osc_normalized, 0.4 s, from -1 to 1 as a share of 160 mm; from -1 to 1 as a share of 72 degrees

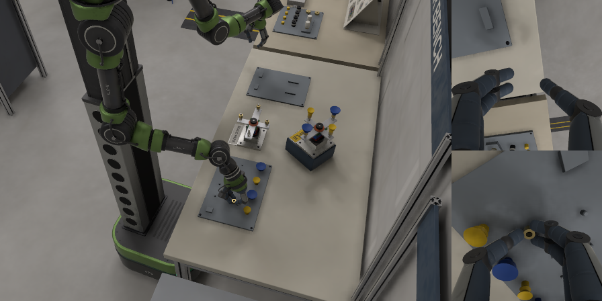R 430 -162 23, 0 0 -100, -96 27 0, 7, tips 0 -12 143, 12 13 145, -12 12 145. L 233 668 121, -1 0 -100, -98 22 1, 36, tips 0 27 145, 12 -26 147, -12 -26 146. Base. Camera 709 -1020 1374, -22 61 -76, 94 35 1

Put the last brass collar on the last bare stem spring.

[-0.001, 0.003, 0.066, 0.000, 0.000, 0.000, 0.93, 0.000, 0.000, 0.000, 0.000, 0.000, 0.000, 0.000, 0.000, 0.000, 0.000, 0.000, 0.000, 0.000, 0.000, 0.000, 0.43, 0.000, 0.000, 0.000, 0.000, 0.000, 0.000, 0.000, 0.000, 0.000, 0.000, 0.000, 0.000]
